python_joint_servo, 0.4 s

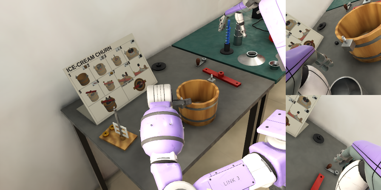R joints 133 44 -45 101 -109 114 -136, 540 -214 1076, 0 0 -100, 100 0 0, 96, tips 15 -12 123, 21 106 124, 4 106 125, -13 107 122. L joints 110 75 -49 117 96 -77 3, 486 256 926, 0 0 -100, -78 63 0, 96, tips 15 12 123, 23 -106 124, 6 -106 125, -10 -40 66. Torso joints 245. Base. Camera -17 679 1557, 66 -44 -61, -64 -76 -14
right.servo_j([2.323, 0.773, -0.793, 1.767, -1.902, 1.991, -2.370])
right.gripper.move(0.096)
right.move_thumb(0.015, -0.012, 0.123)
right.move_index(0.021, 0.106, 0.124)
right.move_middle(0.004, 0.106, 0.125)
right.move_ring(-0.013, 0.107, 0.122)
left.servo_j([1.926, 1.313, -0.859, 2.048, 1.672, -1.335, 0.049])
left.gripper.move(0.096)
left.move_thumb(0.015, 0.012, 0.123)
left.move_index(0.023, -0.106, 0.124)
left.move_middle(0.006, -0.106, 0.125)
left.move_ring(-0.010, -0.040, 0.066)
torso.move(0.245)
base.move(0.000, 0.000, 0.000)

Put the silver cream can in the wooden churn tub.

left.servo_j([1.913, 1.316, -0.861, 2.045, 1.676, -1.323, 0.026])
left.move_middle(0.005, -0.106, 0.125)
